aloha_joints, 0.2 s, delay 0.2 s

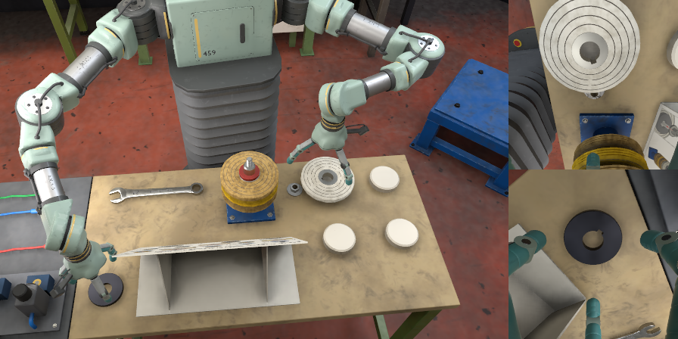R joints 89 44 -112 60 -103 84 -33, 589 -416 882, 0 0 -100, -92 -38 0, 106, tips 0 -61 147, 53 30 147, -53 30 147. L joints 81 53 -88 128 -133 108 64, 388 228 940, 0 0 -100, 92 40 0, 142, tips 0 98 136, 85 -49 136, -85 -49 136. Torso joints 398. Base. Camera 1101 -131 1936, -58 13 -80, 21 98 0
[1.414, 0.919, -1.535, 2.234, -2.316, 1.894, 1.116, 1.00, 0.000, 0.098, 0.136, 0.085, -0.049, 0.136, -0.085, -0.049, 0.136, 1.558, 0.772, -1.947, 1.044, -1.795, 1.460, -0.575, 0.74, 0.000, -0.061, 0.147, 0.053, 0.030, 0.147, -0.053, 0.030, 0.147, 0.398, 0.000, 0.000, 0.000]

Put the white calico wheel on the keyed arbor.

[1.347, 0.985, -1.549, 2.212, -2.351, 1.829, 1.110, 1.00, 0.000, 0.098, 0.136, 0.084, -0.049, 0.136, -0.085, -0.049, 0.136, 1.557, 0.771, -1.947, 1.042, -1.795, 1.461, -0.576, 0.74, 0.000, -0.060, 0.147, 0.052, 0.031, 0.147, -0.053, 0.030, 0.147, 0.398, 0.000, 0.000, 0.000]
